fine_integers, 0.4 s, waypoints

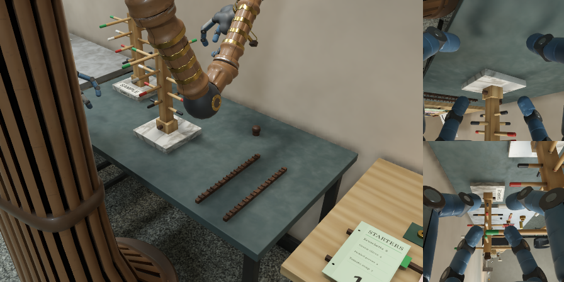R 618 -124 1129, 9 58 -81, -60 68 42, 52, tips 0 -36 178, 36 0 178, 0 36 179, -36 0 179. L 333 323 881, 24 -49 -84, 37 84 -39, 120, tips 0 70 179, 70 0 179, 0 -70 179, -69 0 179. Camera -573 -856 1657, 70 44 -56, 53 -84 1
61798,-12402,112873,-8318,26175,8001,5234,0,-3606,17841,3558,12,17843,-2,3588,17884,-3580,-12,17877,33281,32312,88074,4484,26950,-6599,11962,0,6954,17904,6986,-17,17907,10,-6967,17901,-6934,-3,17898

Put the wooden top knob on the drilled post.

66189,-24058,103175,-9001,28228,4211,5232,0,-3664,17856,3596,-34,17839,31,3637,17866,-3641,-4,17886,33278,32334,88064,4486,26941,-6594,11956,0,6958,17901,6931,-48,17918,0,-7000,17921,-6968,-2,17900
